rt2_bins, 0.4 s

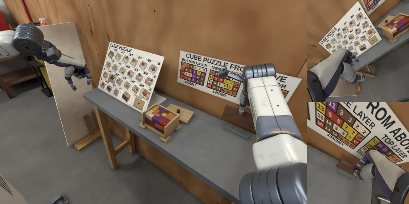R 793 -186 126, 1 0 -100, 100 -6 1, 0, tips 15 37 125, 16 56 126, 6 44 65, -10 41 59, -21 41 53. L 430 369 202, 0 0 -100, -100 0 0, 29, tips 15 -16 125, 15 -77 126, 7 -43 74, -9 -40 66, -22 -39 60. Camera 198 -224 516, 62 53 -59, 65 -76 0

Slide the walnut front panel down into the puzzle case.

0 82 187 145 124 128 132 254 128 128 128 128 128 128 128 128 128 128 128 128 128 128 128 128 128 128 128 128 128 176 128 128 128 128 128 128 128 128 128 128 128 128 128 128 128
